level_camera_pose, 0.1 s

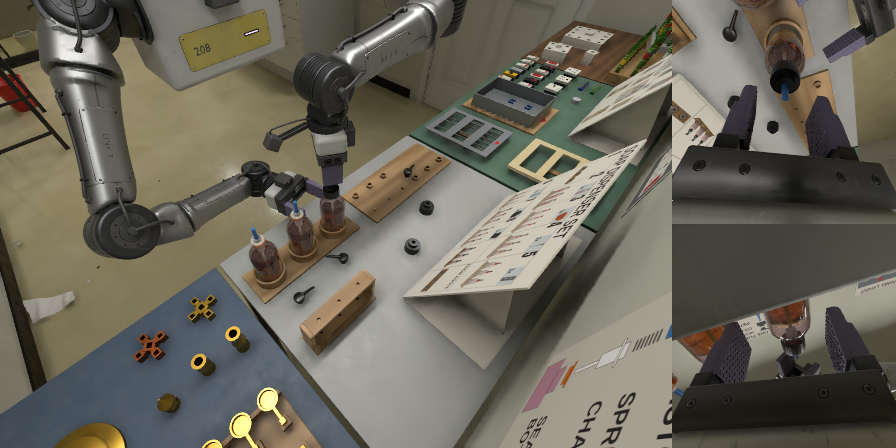R -78 540 500, 85 -1 -53, 53 0 85, 74. L -26 406 468, 0 100 0, -19 0 98, 50. Base. Camera 608, -3 78 63, 100 3 0
R480635375585499447553500585074 L494602367500600500481500598050 B500500500

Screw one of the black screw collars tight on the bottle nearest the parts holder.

R480635375585500448552500585074 L493602367500600500481500598050
